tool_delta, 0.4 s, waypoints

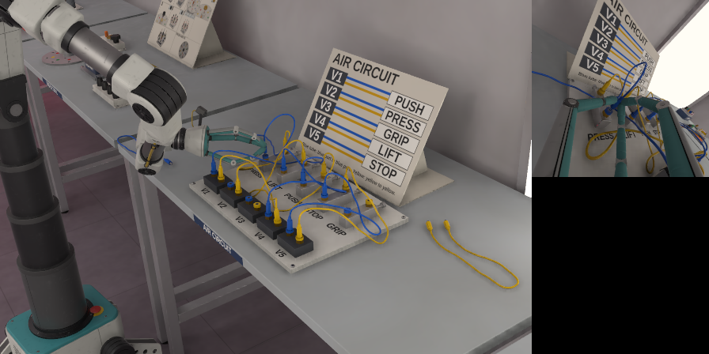R -68 825 1681, 99 15 -4, -2 -16 -99, 5, tips 0 -13 198, 5 5 197, -4 4 197. Base. Camera 902, -3 48 88, 100 7 0

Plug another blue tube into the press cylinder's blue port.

R492498500500500500512t500522492i478486489m522485488 B500500500
